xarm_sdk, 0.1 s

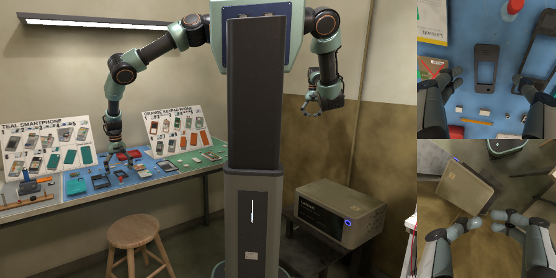R 490 -321 231, 0 0 -100, 20 98 0, 13, tips 0 -15 130, 12 14 130, -12 15 131. L 110 665 34, 0 0 -100, -73 68 0, 88, tips 0 55 146, 12 -49 147, -12 -51 147. Base. Camera -969 5 511, 95 17 -27, 17 -98 -3
right.set_servo_cartesian([490.0, -320.7, 230.5, -180.0, 0.0, 168.4])
right.set_gripper_position(86)
right.move_thumb(0.0, -15.4, 129.9)
right.move_index(11.5, 14.3, 130.4)
right.move_middle(-11.5, 14.7, 130.5)
left.set_servo_cartesian([109.5, 664.6, 34.5, -179.9, 0.0, -132.9])
left.set_gripper_position(595)
left.move_thumb(0.0, 55.3, 145.5)
left.move_index(11.5, -49.2, 146.6)
left.move_middle(-11.5, -51.0, 147.0)
base.move(0.0, 0.0, 0.0)

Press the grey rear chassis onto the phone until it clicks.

right.set_servo_cartesian([490.1, -320.9, 230.4, -180.0, 0.0, 168.4])
right.set_gripper_position(87)
right.move_thumb(0.0, -15.3, 129.9)
right.move_index(11.5, 14.6, 130.5)
right.move_middle(-11.5, 15.1, 130.5)
left.set_servo_cartesian([109.4, 664.4, 29.3, -180.0, 0.0, -132.8])
left.set_gripper_position(489)
left.move_thumb(0.0, 48.3, 145.5)
left.move_index(11.5, -38.2, 146.6)
left.move_middle(-11.5, -40.0, 147.0)
